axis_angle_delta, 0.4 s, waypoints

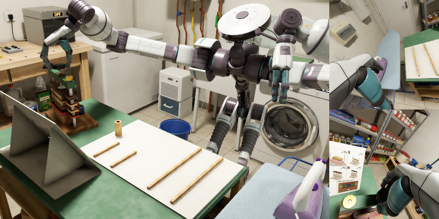R 747 -607 287, 0 1 -100, 60 -80 0, 49, tips 20 22 153, 34 91 155, 9 92 155. L 515 253 285, 0 0 -100, -94 -34 0, 119, tips 21 14 152, 30 -130 154, 6 -130 154. Camera 1583 394 684, -78 -44 -44, -50 87 3

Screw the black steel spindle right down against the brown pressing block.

right position: -0.2 -0.1 0.0; rotation: -0.01 0.00 1.00 40.3; gripper: 6.4; thumb: 0.1 -0.8 0.0; index: 0.0 0.9 0.0; middle: 0.0 0.7 0.0
left position: -0.2 -0.1 0.0
